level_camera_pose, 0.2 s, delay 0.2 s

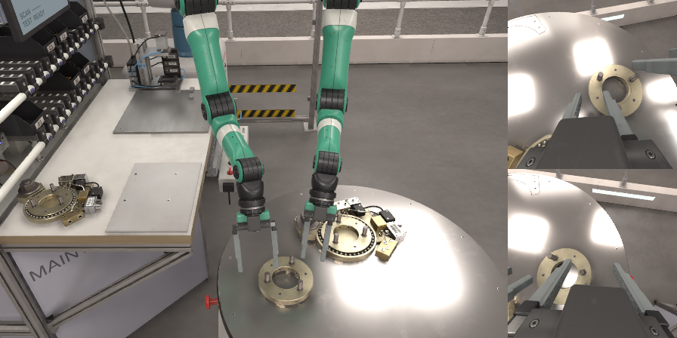R -7 808 682, 8 85 -52, -100 5 -7, 80. L 138 819 722, -16 83 -53, -98 -6 19, 40. Base. Camera 907, -1 59 80, 100 2 0
R498702420508585448400505493080 L535705430484583447402494519040 B500500500

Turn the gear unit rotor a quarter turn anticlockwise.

R488695415506578437400502493080 L544703441478577440405498532040
